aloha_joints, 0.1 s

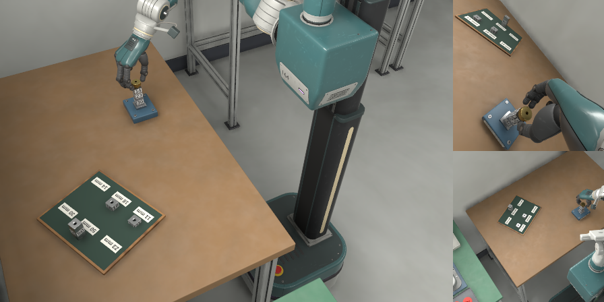R joints 117 92 -117 125 -102 54 -164, 444 -302 117, 2 -1 -100, 94 34 1, 34, tips 15 22 124, 24 71 125, 7 71 126, -10 40 66, -22 39 60. Torso joints 673. Base. Camera 720 776 975, -33 -60 -73, -89 47 1
[2.045, 1.608, -2.039, 2.188, -1.774, 0.951, -2.854, 0.35, 0.015, 0.022, 0.124, 0.024, 0.071, 0.125, 0.007, 0.071, 0.126, -0.010, 0.040, 0.066, -0.022, 0.039, 0.060, 0.673, 0.000, 0.000, 0.000]

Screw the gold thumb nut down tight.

[2.042, 1.611, -2.037, 2.176, -1.746, 0.939, -2.893, 0.35, 0.015, 0.022, 0.125, 0.024, 0.071, 0.125, 0.007, 0.071, 0.126, -0.010, 0.040, 0.065, -0.022, 0.040, 0.059, 0.673, 0.000, 0.000, 0.000]
